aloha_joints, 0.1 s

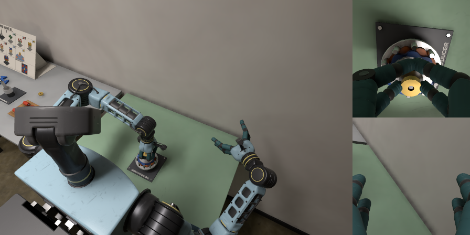R joints 11 27 25 114 87 -78 24, 518 -278 314, 66 72 -20, 72 -55 42, 112, tips 19 -66 131, 19 66 131, -19 66 131, -19 -66 131. L joints 92 25 -106 112 -95 75 -84, 373 33 98, 0 0 -100, -99 -14 0, 0, tips 19 7 126, 19 -3 124, -19 -19 131, -19 18 131. Torso joints 729. Base. Camera -54 -334 997, 59 31 -75, 50 -87 3
[1.603, 0.431, -1.848, 1.959, -1.651, 1.317, -1.469, 0.00, 0.019, 0.007, 0.126, 0.019, -0.003, 0.124, -0.019, -0.019, 0.131, -0.019, 0.018, 0.131, 0.191, 0.468, 0.442, 1.998, 1.515, -1.357, 0.425, 1.00, 0.019, -0.066, 0.131, 0.019, 0.066, 0.131, -0.019, 0.066, 0.131, -0.019, -0.066, 0.131, 0.729, 0.000, 0.000, 0.000]

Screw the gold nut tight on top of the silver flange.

[1.617, 0.441, -1.868, 2.005, -1.657, 1.302, -2.081, 0.00, 0.019, -0.009, 0.116, 0.019, 0.021, 0.107, -0.019, 0.023, 0.102, -0.019, -0.023, 0.102, 0.188, 0.465, 0.442, 1.996, 1.514, -1.355, 0.420, 1.00, 0.019, -0.066, 0.131, 0.019, 0.066, 0.131, -0.019, 0.066, 0.131, -0.019, -0.066, 0.131, 0.731, 0.000, 0.000, 0.000]
